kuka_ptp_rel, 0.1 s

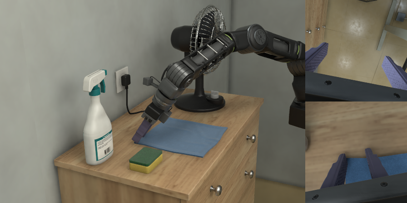R joints 23 51 -1 47 -52 63 -103, 625 -620 20, 5 -54 -84, -100 -10 0, 38. L joints -45 39 -24 72 -3 79 25, 534 -7 141, 0 0 -100, 0 100 0, 110. Torso joints 580. Camera 1678 6 584, -83 -45 -34, -47 88 -3

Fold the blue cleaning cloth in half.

R: PTP_REL {A1 0.02, A2 -0.48, A3 -0.09, A4 0.89, A5 -0.10, A6 -0.32, A7 0.30}
R: GRIP(28.1)
